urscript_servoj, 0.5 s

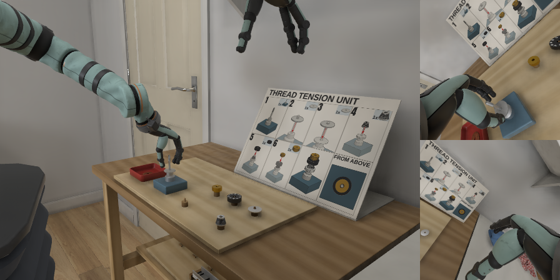R joints 120 32 -99 90 -119 78 -115, 510 38 382, 0 0 -100, 100 0 0, 81, tips 13 -10 103, 18 89 104, 3 89 105. L joints 31 79 -60 109 45 -64 107, 429 415 90, 0 0 -100, -89 -45 0, 33, tips 12 -16 105, 20 -61 106, 6 -62 106. Torso joints 341. Base. Camera 234 -437 367, 33 91 -24, 94 -35 -1
servoj([2.0923, 0.5583, -1.7206, 1.5768, -2.0807, 1.3577, -1.9989]) # right
rq_move(0) # right
set_thumb([0.013, -0.010, 0.103]) # right
set_index([0.018, 0.089, 0.104]) # right
set_middle([0.003, 0.089, 0.105]) # right
servoj([0.5346, 1.3837, -1.0423, 1.9108, 0.7771, -1.1185, 1.8720]) # left
rq_move(150) # left
set_thumb([0.012, -0.016, 0.105]) # left
set_index([0.020, -0.061, 0.106]) # left
set_middle([0.006, -0.062, 0.106]) # left
set_torso([0.341])
set_base([0.000, 0.000, 0.0000])

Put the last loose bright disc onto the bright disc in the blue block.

servoj([2.0909, 0.5583, -1.7206, 1.5737, -2.0796, 1.3565, -2.0017]) # right
servoj([0.6680, 1.3602, -1.0480, 1.9566, 0.9286, -1.2778, 1.8896]) # left
rq_move(127) # left
set_thumb([0.012, -0.012, 0.105]) # left
set_index([0.020, -0.065, 0.106]) # left
set_middle([0.006, -0.066, 0.105]) # left
set_base([0.000, 0.000, -0.0002])
